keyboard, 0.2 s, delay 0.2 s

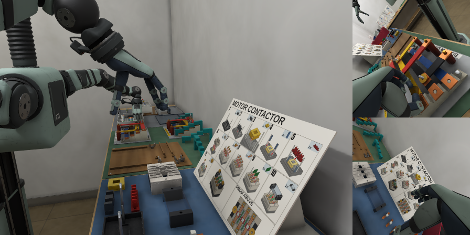R -82 90 480, -1 100 0, 89 0 46, 81, tips 13 -10 103, 18 89 104, 3 90 105, -11 90 102. L -246 351 1342, 0 100 1, -20 -1 98, 7, tips 15 -24 90, 15 -52 91, 6 -36 57, -8 -34 51. Base. Camera 394, -1 23 97, 100 4 0

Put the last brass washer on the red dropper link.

L> r6 x7 ring 0 -1 -1
